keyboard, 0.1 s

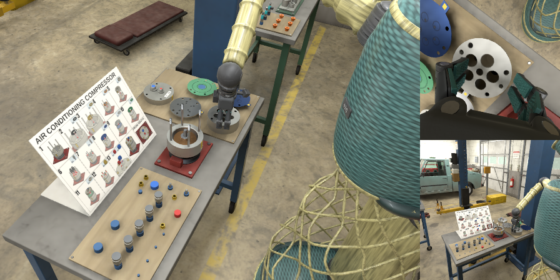R 118 929 1105, 1 98 22, -9 22 -97, 91. Camera 991, 5 69 72, 100 -7 0

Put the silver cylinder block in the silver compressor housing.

> d1 f6
